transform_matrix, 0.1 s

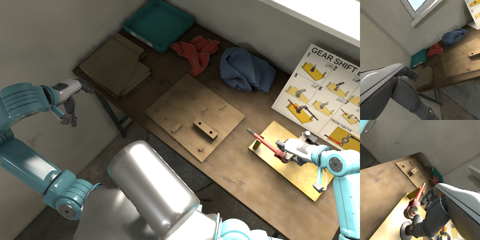R 452 -390 938, 15 -1 -99, 51 86 6, 18, tips 17 24 107, 17 70 107, 7 43 74. L 377 276 1159, 0 0 -100, -100 0 0, 96, tips 15 12 123, 21 -106 124, 4 -106 125. Base. Camera 76 -144 1830, 43 16 -89, 24 -97 -5
right matrix: -0.846 0.513 0.146 0.452 0.516 0.856 -0.014 -0.390 -0.133 0.063 -0.989 0.938; gripper: 0.018; thumb: 0.017 0.024 0.107; index: 0.017 0.070 0.107; middle: 0.007 0.043 0.074
left matrix: 0.000 -1.000 0.000 0.377 -1.000 0.000 -0.003 0.276 0.003 0.000 -1.000 1.159; gripper: 0.096; thumb: 0.015 0.012 0.123; index: 0.021 -0.106 0.124; middle: 0.004 -0.106 0.125
base: 0.000 0.000 0.000

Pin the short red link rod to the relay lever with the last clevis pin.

right matrix: -0.853 0.516 0.077 0.452 0.517 0.856 -0.009 -0.389 -0.070 0.032 -0.997 0.970; gripper: 0.017; thumb: 0.017 0.024 0.106; index: 0.017 0.069 0.108; middle: 0.007 0.043 0.075
